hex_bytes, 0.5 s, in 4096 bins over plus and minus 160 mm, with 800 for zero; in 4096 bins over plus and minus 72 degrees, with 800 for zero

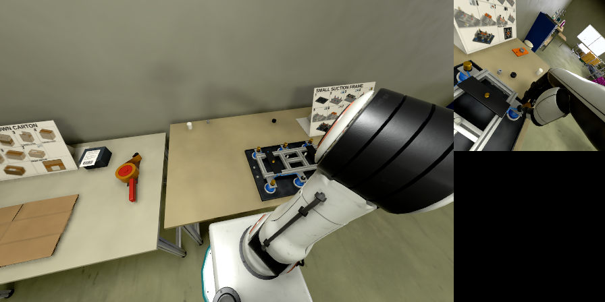R 530 610 397, 0 100 0, 96 0 29, 7, tips 22 51 176, 34 78 178, 9 81 177, -15 61 79, -31 60 72. Base. Camera 726, 0 78 63, 100 0 0

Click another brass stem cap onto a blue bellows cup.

82380A853800800800FFF800800800800800800800800800800800800800800800800800800
